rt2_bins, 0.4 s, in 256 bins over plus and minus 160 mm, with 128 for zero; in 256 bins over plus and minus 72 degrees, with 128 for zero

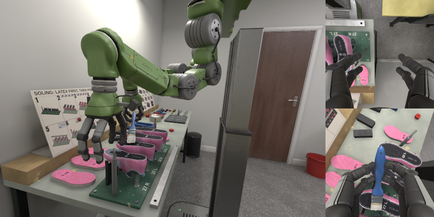R 393 170 1022, 13 -46 -88, -90 -42 9, 17, tips 19 -16 146, 18 17 146, -18 12 146, -18 -18 146. L 298 540 1034, 0 0 -100, 0 100 0, 84, tips 18 50 146, 18 -50 146, -18 -51 146, -18 50 146. Base. Camera 64 866 1219, 24 -95 -18, -97 -25 5

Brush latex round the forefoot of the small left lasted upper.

0 134 129 116 128 128 128 251 128 128 128 128 128 128 128 128 128 128 128 128 128 128 128 128 128 128 85 128 128 128 128 128 128 128 128 128 128 128 128 128 128 128
